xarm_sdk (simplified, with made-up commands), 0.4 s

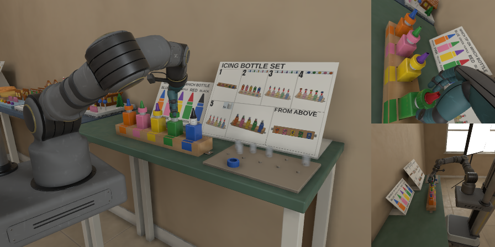R 438 32 120, 0 -1 -100, 60 80 -1, 42, tips 13 12 104, 20 66 105, 5 66 105. Base. Camera -98 -661 329, 62 74 -28, 76 -65 -4
arm.set_servo_cartesian([438.0, 32.3, 119.8, -179.5, 0.2, 143.2])
arm.set_gripper_position(440)
arm.move_thumb(13.2, 11.8, 104.4)
arm.move_index(20.4, 66.0, 105.2)
arm.move_middle(5.5, 66.2, 105.1)
base.move(0.0, 0.0, 0.0)

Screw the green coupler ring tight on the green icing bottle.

arm.set_servo_cartesian([437.9, 32.7, 117.9, -179.8, 0.0, 199.2])
arm.set_gripper_position(445)
arm.move_thumb(13.0, 11.9, 104.4)
arm.move_middle(5.4, 65.4, 105.0)
base.move(0.0, -0.3, 0.0)
